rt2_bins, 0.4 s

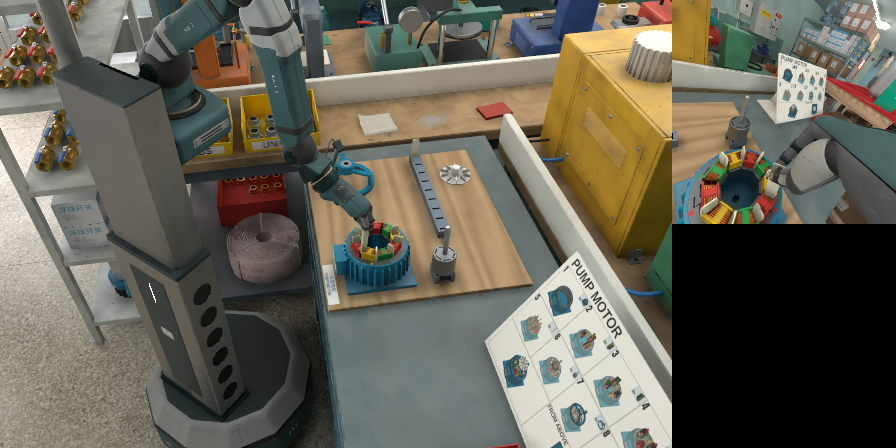R 145 -476 181, 28 -13 -95, -23 -97 6, 0, tips 15 40 124, 16 53 125, 6 45 62. Base. Camera -682 -1039 1113, 58 45 -68, 59 -81 -4

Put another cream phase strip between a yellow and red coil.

0 121 128 104 128 128 124 254 128 128 128 128 128 128 128 128 128 128 128 128
